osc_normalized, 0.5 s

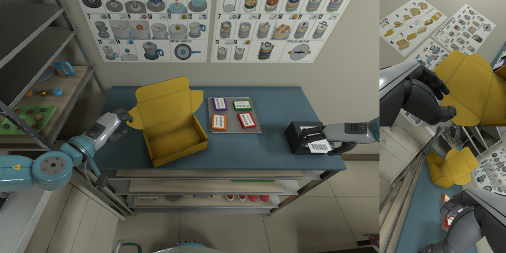R 402 -385 153, 16 4 -99, 38 92 10, 68, tips 15 5 124, 21 88 126, 4 88 125. L 462 198 182, 64 -18 -75, -65 40 -65, 24, tips 15 -27 124, 21 -67 126, 4 -66 125. Base. Head 0 52. Camera 117 1 620, 62 0 -79, 0 -100 0

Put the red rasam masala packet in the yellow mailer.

[0.000, 0.000, 0.000, 0.000, 0.000, 0.000, -0.41, 0.000, 0.000, 0.000, 0.000, 0.000, 0.000, 0.000, 0.000, 0.000, 0.000, 0.000, 0.000, 0.000, 0.000, 0.000, 0.50, 0.000, 0.000, 0.000, 0.000, 0.000, 0.000, 0.000, 0.000, 0.000, 0.129, -0.324, 0.284, 0.000, 0.000]
